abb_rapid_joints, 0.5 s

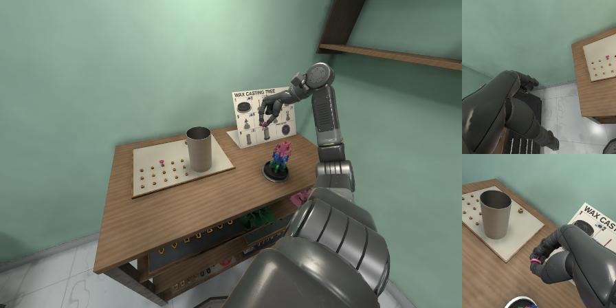R joints 4 67 56 95 83 -105 2, 338 -568 249, 6 27 -96, 99 -10 4, 1, tips 15 38 124, 24 53 126, 6 54 125, -10 43 56, -22 42 51. L joints 140 20 -67 88 97 -116 71, 367 50 510, 0 0 -100, -100 0 0, 96, tips 15 12 123, 21 -106 124, 4 -106 125, -13 -107 122, -28 -104 102. Torso joints 250. Head -49 37. Camera 96 -68 530, 48 -60 -64, -75 -66 6
T_ROB_R: MoveAbsJ [4.5,67.0,56.1,95.0,82.8,-105.3,2.2], vmax, fine, tool0;
T_ROB_R: g_MoveTo 0.7;
T_ROB_R: Set_thumb [15.2,37.5,124.1];
T_ROB_R: Set_index [23.5,52.7,125.8];
T_ROB_R: Set_middle [5.9,53.7,125.2];
T_ROB_R: Set_ring [-10.0,42.9,56.0];
T_ROB_R: Set_little [-21.9,41.6,50.8];
T_ROB_L: MoveAbsJ [139.6,19.9,-67.1,87.8,97.2,-115.8,70.8], vmax, fine, tool0;
T_ROB_L: g_MoveTo 96.0;
T_ROB_L: Set_thumb [15.3,12.0,123.1];
T_ROB_L: Set_index [21.1,-105.7,124.2];
T_ROB_L: Set_middle [4.0,-106.2,125.3];
T_ROB_L: Set_ring [-12.5,-106.9,121.5];
T_ROB_L: Set_little [-28.1,-104.4,102.2];
Set_torso [250.5];
Set_head [-48.9,36.6];

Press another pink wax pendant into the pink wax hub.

T_ROB_R: MoveAbsJ [-12.5,63.5,71.9,83.8,85.2,-105.4,-18.2], vmax, fine, tool0;
T_ROB_R: g_MoveTo 0.0;
T_ROB_R: Set_thumb [16.2,47.4,120.8];
T_ROB_R: Set_index [22.4,46.7,123.5];
T_ROB_R: Set_middle [5.9,49.0,122.8];
T_ROB_R: Set_ring [-10.1,43.2,55.9];
T_ROB_R: Set_little [-21.3,41.2,51.1];
T_ROB_L: MoveAbsJ [139.5,20.0,-67.1,87.8,97.2,-115.7,70.8], vmax, fine, tool0;
